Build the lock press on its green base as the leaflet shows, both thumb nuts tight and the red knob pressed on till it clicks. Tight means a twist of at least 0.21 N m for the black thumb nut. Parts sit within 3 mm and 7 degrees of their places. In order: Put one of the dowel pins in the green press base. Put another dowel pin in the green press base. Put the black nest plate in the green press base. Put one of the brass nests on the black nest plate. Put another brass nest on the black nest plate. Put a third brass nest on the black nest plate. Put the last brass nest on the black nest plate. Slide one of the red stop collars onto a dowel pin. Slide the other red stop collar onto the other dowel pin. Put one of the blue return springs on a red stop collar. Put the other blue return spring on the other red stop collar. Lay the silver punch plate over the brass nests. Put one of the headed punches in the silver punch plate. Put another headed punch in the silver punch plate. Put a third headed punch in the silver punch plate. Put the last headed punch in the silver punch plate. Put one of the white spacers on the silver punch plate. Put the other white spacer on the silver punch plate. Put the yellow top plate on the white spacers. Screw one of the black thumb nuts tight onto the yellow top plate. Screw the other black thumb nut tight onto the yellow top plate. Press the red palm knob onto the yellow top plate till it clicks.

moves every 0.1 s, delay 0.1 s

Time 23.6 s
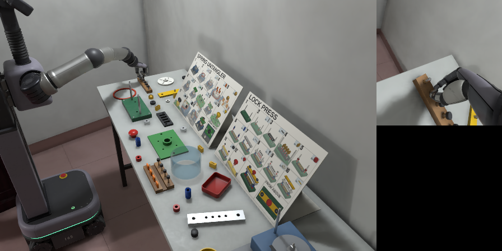C535 R429713683500600500577499564000t512531605i513549606m505537562r492534555e391648598

Rt501504498i501495498m500500499r500500499
Rm500500497r500500498
Rt501506499i501495499r500500497
R499498500t500506499m500500497
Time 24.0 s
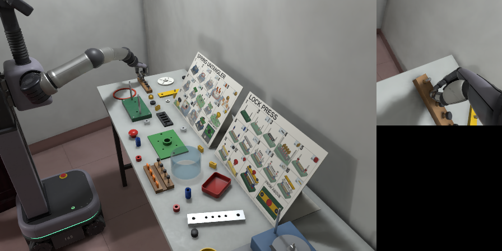C535 R429713683500600500577499563000t513531604i514548605m505537560r492534554e391648598

R499490500e497493500
R499480500m500500498r500501498
R499472500
R499470499
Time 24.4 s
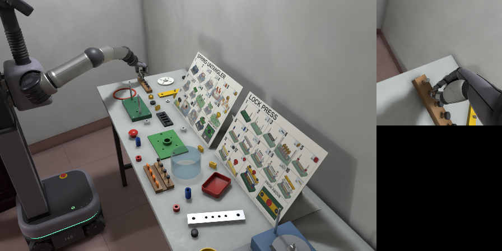C535 R429710683501600500577499563000t512532605i514548606m505537558r492534552e390645598

R499477499
hold
hold
hold
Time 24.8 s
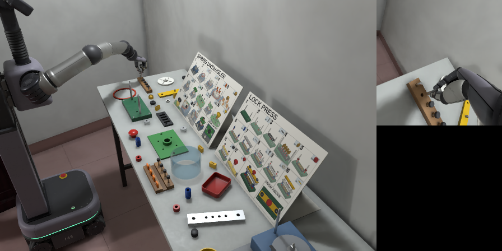C535 R429704683500600500577499563000t512532605i514548606m505537557r492535551e389643597

hold
R501488496500501500500
R504480489
R512480473500503500500
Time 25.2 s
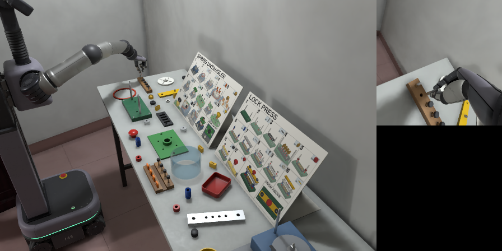C535 R429701682500600501578499563000t512532605i514548606m505537557r492535551e390642596

R518488456500504499500
R524496445501505499500
R525499439501506499500
R526500438501506500500
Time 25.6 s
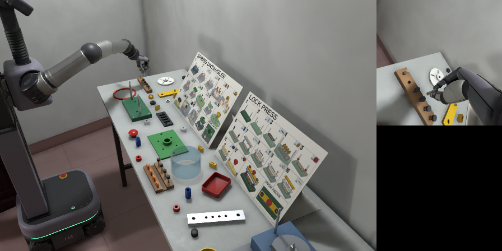C535 R436699667502600501581498559000t512532605i514548606m505537557r492535551e393636583

R525501438500506500500
R526501438500506500500
R524501439500506499500e502493454
R518501437500507499500
